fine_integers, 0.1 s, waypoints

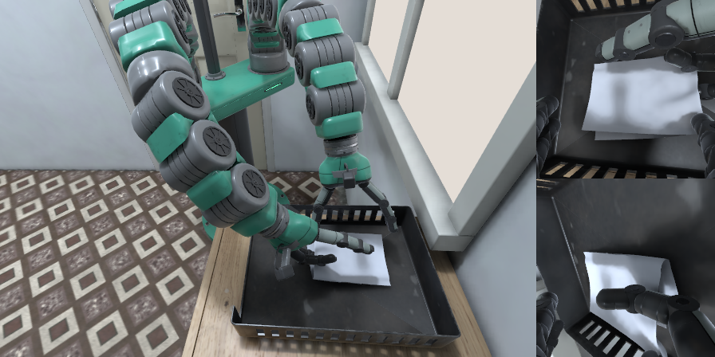R 813 -336 851, 43 49 -76, -64 -43 -64, 66, tips 0 -75 146, 12 -14 125, -12 31 147. L 810 -266 879, 44 -21 -87, -72 -66 -21, 126, tips 0 72 146, 12 -71 147, -12 -71 147. Camera 963 -591 1326, -57 46 -68, 68 73 -7
81270,-33553,85109,-21956,10849,-2363,6647,0,-7494,14576,1152,-1411,12450,-1151,3138,14695,81003,-26553,87940,-27477,12991,-7917,12610,0,7242,14593,1152,-7146,14694,-1151,-7113,14678

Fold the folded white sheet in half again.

81182,-33586,85511,-21972,10796,-2515,6590,0,-7411,14561,1151,-1408,12499,-1151,3187,14720,81100,-26527,87940,-27568,13036,-7923,12604,0,7240,14593,1152,-7142,14698,-1152,-7091,14670
